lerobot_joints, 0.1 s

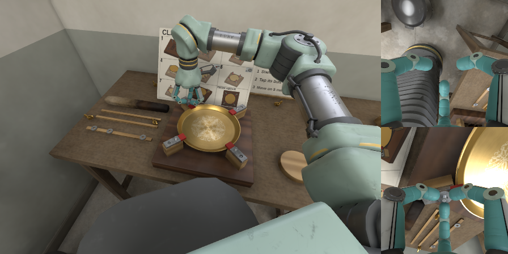R joints 96 30 -91 85 -122 113 47, 555 -157 891, 0 0 -100, -88 48 0, 18, tips 0 -17 132, 15 8 133, -14 8 133. L joints 102 72 -85 103 -131 133 -2, 423 439 952, 0 -1 -100, 97 26 0, 42, tips 0 29 133, 25 -15 132, -25 -14 133. Torso joints 255. Base. Head -17 49. Camera 100 -22 1288, 63 -20 -75, -30 -95 0
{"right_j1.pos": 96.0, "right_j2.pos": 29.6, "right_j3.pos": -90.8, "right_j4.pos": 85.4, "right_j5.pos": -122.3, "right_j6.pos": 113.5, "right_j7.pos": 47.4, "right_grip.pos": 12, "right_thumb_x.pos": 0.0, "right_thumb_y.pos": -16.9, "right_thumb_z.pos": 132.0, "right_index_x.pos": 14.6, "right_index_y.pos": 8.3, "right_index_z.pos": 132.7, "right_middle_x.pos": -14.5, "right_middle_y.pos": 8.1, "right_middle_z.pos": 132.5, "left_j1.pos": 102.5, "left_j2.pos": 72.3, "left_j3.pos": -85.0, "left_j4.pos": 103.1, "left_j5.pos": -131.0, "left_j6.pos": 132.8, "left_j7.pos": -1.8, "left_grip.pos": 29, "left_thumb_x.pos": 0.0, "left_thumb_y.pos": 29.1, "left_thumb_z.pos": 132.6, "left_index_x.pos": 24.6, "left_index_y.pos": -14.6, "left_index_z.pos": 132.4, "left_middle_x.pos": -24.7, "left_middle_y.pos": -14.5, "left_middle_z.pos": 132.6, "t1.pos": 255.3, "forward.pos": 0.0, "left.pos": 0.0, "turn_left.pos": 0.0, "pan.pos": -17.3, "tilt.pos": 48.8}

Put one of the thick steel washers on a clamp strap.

{"right_j1.pos": 96.0, "right_j2.pos": 29.6, "right_j3.pos": -90.7, "right_j4.pos": 85.5, "right_j5.pos": -122.3, "right_j6.pos": 113.5, "right_j7.pos": 47.4, "right_grip.pos": 2, "right_thumb_x.pos": 0.0, "right_thumb_y.pos": -13.6, "right_thumb_z.pos": 130.2, "right_index_x.pos": 6.2, "right_index_y.pos": 4.7, "right_index_z.pos": 127.2, "right_middle_x.pos": -6.5, "right_middle_y.pos": 5.8, "right_middle_z.pos": 128.3, "left_j1.pos": 102.4, "left_j2.pos": 72.3, "left_j3.pos": -85.0, "left_j4.pos": 103.1, "left_j5.pos": -131.0, "left_j6.pos": 132.8, "left_j7.pos": -1.8, "left_grip.pos": 30, "left_thumb_x.pos": 0.0, "left_thumb_y.pos": 29.0, "left_thumb_z.pos": 132.6, "left_index_x.pos": 24.3, "left_index_y.pos": -14.8, "left_index_z.pos": 132.6, "left_middle_x.pos": -24.9, "left_middle_y.pos": -14.6, "left_middle_z.pos": 132.7, "t1.pos": 255.3, "forward.pos": 0.0, "left.pos": 0.0, "turn_left.pos": 0.0, "pan.pos": -17.2, "tilt.pos": 48.8}
